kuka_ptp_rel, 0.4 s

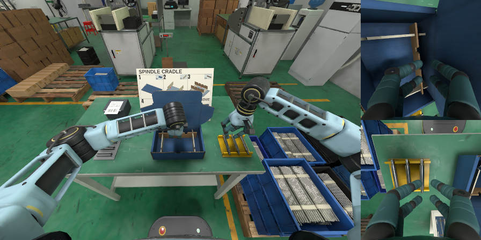R joints 71 56 -68 109 -98 99 140, 457 -236 117, 0 0 -100, -1 100 0, 16, tips 19 -5 130, 19 27 131, -19 27 131, -19 -5 129. L joints 67 21 -76 104 -135 95 72, 497 19 83, 42 1 -91, 90 -7 42, 15, tips 18 27 131, 19 -4 129, -19 -4 129, -19 27 131. Torso joints 651. Base. Head 0 47. Camera 134 -2 551, 68 0 -73, 0 -100 0

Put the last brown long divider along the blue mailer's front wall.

R: PTP_REL {A1 -0.02, A2 0.02, A3 0.00, A4 -0.05, A5 0.00, A6 -0.03, A7 -0.07}
R: GRIP(16.3)
L: PTP_REL {A1 -0.61, A2 15.52, A3 5.75, A4 14.17, A5 7.42, A6 2.70, A7 -2.80}
L: GRIP(14.2)
